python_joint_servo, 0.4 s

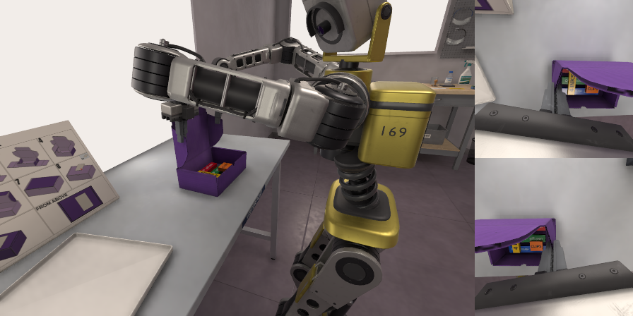R joints 118 34 -118 90 109 -74 36, 509 -164 198, 12 3 -99, 23 -97 0, 2. L joints 107 23 -102 85 100 -82 51, 504 74 197, 12 -2 -99, -18 -98 0, 2. Torso joints 444. Base. Camera 10 643 438, 42 -82 -40, -90 -44 -3
right.servo_j([2.054, 0.585, -2.053, 1.572, 1.899, -1.285, 0.636])
right.gripper.move(0.002)
left.servo_j([1.866, 0.396, -1.774, 1.489, 1.752, -1.433, 0.884])
left.gripper.move(0.002)
torso.move(0.444)
base.move(0.000, 0.000, 0.000)

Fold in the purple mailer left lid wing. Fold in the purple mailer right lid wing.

right.servo_j([2.159, 0.637, -2.171, 1.925, 1.590, -1.074, 1.253])
right.gripper.move(0.000)
left.servo_j([1.921, 0.419, -1.861, 1.810, 1.487, -1.309, 1.482])
left.gripper.move(0.000)
